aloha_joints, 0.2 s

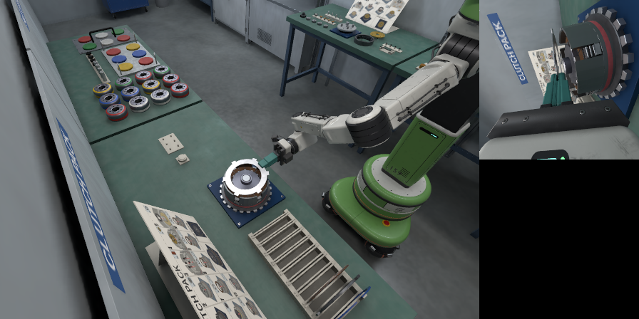R joints -2 76 128 98 7 -100 144, 847 -245 983, 99 -1 -15, -15 0 -99, 2. Torso joints 577. Base. Camera 1280 207 1721, -38 -54 -75, -82 58 1
[-0.037, 1.318, 2.229, 1.714, 0.114, -1.737, 2.511, 0.02, 0.577, 0.000, 0.000, 0.000]

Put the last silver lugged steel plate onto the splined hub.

[-0.036, 1.316, 2.232, 1.713, 0.119, -1.741, 2.508, 0.00, 0.577, 0.000, 0.000, 0.000]
